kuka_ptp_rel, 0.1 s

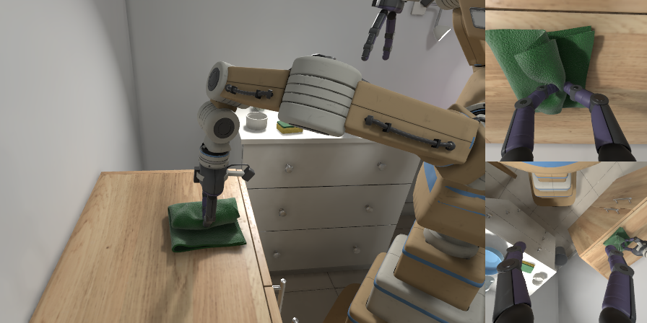R joints 154 -13 -129 51 67 102 -151, 297 30 1176, 0 10 -99, 6 99 10, 126, tips 0 -74 146, 0 74 147. L joints 121 46 -128 79 -75 16 78, 456 459 845, 6 7 -100, -75 66 0, 4, tips 0 2 145, 0 -18 146. Torso joints 385. Camera 76 870 1304, 51 -71 -48, -80 -60 5

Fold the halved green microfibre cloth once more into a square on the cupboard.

L: GRIP(0.0)
L: SET_thumb({thumb_x 0.0, thumb_y 7.7, thumb_z 4.3})
L: SET_index({index_x 0.0, index_y -7.0, index_z 5.2})
